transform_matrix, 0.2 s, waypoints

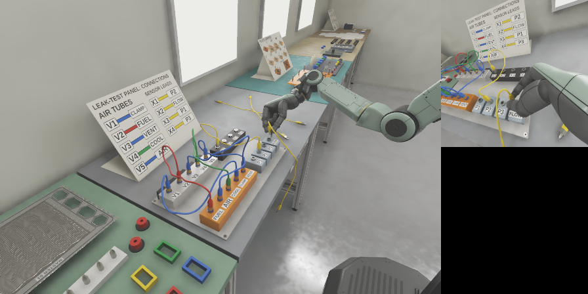R 663 -4 943, -14 77 -62, 98 2 -20, 0, tips 22 42 148, 22 67 150, 9 54 75, -14 52 67. Base. Camera 373 808 1410, 45 -70 -55, -85 -53 -2
matrix: 0.141 0.980 -0.138 0.663 0.640 0.017 0.768 -0.004 0.756 -0.196 -0.625 0.943; gripper: 0.000; thumb: 0.022 0.042 0.148; index: 0.022 0.067 0.150; middle: 0.009 0.054 0.075; ring: -0.014 0.052 0.067
base: 0.000 0.000 0.000

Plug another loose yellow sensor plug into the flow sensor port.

matrix: 0.140 0.981 -0.138 0.663 0.640 0.016 0.768 -0.004 0.756 -0.196 -0.625 0.943; thumb: 0.025 0.068 0.138; index: 0.027 0.043 0.139; middle: 0.008 0.054 0.076
